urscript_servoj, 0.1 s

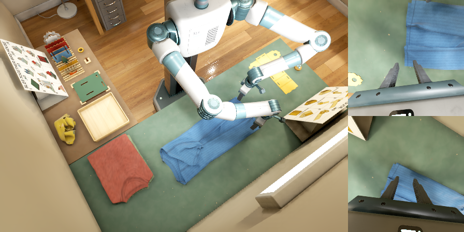R joints 82 -6 -101 68 86 -78 50, 606 150 108, 0 0 -100, 44 -90 0, 50. L joints 86 41 -116 134 -113 72 -60, 402 185 90, 0 0 -100, 38 -93 0, 50. Torso joints 789. Base. Camera 805 -501 1452, -32 16 -94, 43 91 1
servoj([1.4334, -0.1075, -1.7553, 1.1907, 1.5039, -1.3637, 0.8646]) # right
rq_move(155) # right
servoj([1.5037, 0.7216, -2.0324, 2.3462, -1.9770, 1.2561, -1.0517]) # left
rq_move(155) # left
set_torso([0.789])
set_base([0.000, 0.000, 0.0000])

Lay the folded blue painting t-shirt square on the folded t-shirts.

servoj([1.3973, -0.1792, -1.7624, 1.0955, 1.4866, -1.3504, 0.9776]) # right
servoj([1.4855, 0.7119, -2.0572, 2.3412, -2.0217, 1.2429, -1.1340]) # left
